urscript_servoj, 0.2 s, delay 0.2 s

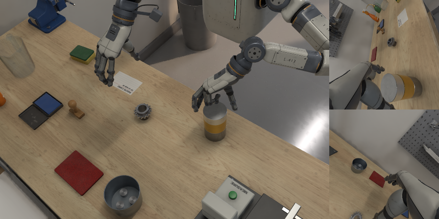R joints 102 23 -74 86 -113 93 -121, 529 -46 311, 0 0 -100, 100 0 0, 96, tips 15 -12 123, 21 106 124, 4 106 125, -13 107 122, -28 104 102. L joints 37 70 -38 140 57 -66 1, 383 170 142, 31 21 -93, -57 82 0, 96, tips 15 12 123, 23 -104 125, 6 -106 126, -10 -41 66, -21 -40 59. Torso joints 648. Camera 908 556 995, -39 -47 -79, -65 75 -12
servoj([1.7888, 0.4054, -1.2983, 1.4938, -1.9686, 1.6285, -2.1188]) # right
rq_move(0) # right
set_thumb([0.015, -0.012, 0.123]) # right
set_index([0.021, 0.106, 0.124]) # right
set_middle([0.004, 0.106, 0.125]) # right
set_ring([-0.013, 0.107, 0.122]) # right
set_little([-0.028, 0.104, 0.102]) # right
servoj([0.6378, 1.2280, -0.6570, 2.4453, 0.9986, -1.1600, 0.0148]) # left
rq_move(0) # left
set_thumb([0.015, 0.012, 0.123]) # left
set_index([0.023, -0.104, 0.125]) # left
set_middle([0.006, -0.106, 0.126]) # left
set_ring([-0.010, -0.041, 0.066]) # left
set_little([-0.021, -0.040, 0.059]) # left
set_torso([0.648])

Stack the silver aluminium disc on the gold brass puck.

servoj([0.7896, 1.2032, -0.5907, 2.4202, 1.1762, -1.2885, -0.0181]) # left
set_thumb([0.015, 0.013, 0.123]) # left
set_index([0.024, -0.106, 0.125]) # left
set_middle([0.006, -0.107, 0.126]) # left
set_ring([-0.010, -0.040, 0.065]) # left
